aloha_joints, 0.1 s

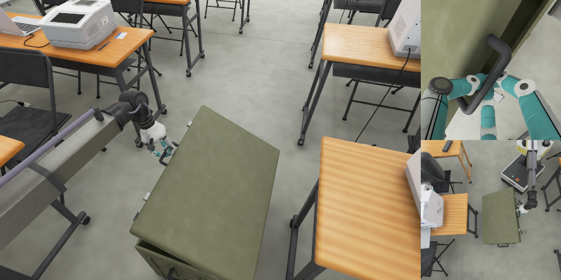R joints -37 190 193 -16 -88 -97, 756 448 650, 19 -20 -96, -68 68 -27, 1, tips 0 -13 143, 5 -4 143, -4 -3 144. Torso joints 408. Camera 691 -157 1352, 26 62 -74, 90 -43 -4
[-0.646, 0.190, 0.193, -0.276, -1.534, -1.702, 0.01, 0.000, -0.013, 0.143, 0.005, -0.004, 0.143, -0.004, -0.003, 0.144, 0.408]

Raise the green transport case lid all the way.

[-0.657, 0.189, 0.192, -0.279, -1.535, -1.694, 0.24, 0.000, 0.009, 0.129, -0.028, -0.017, 0.113, 0.029, -0.017, 0.112, 0.408]
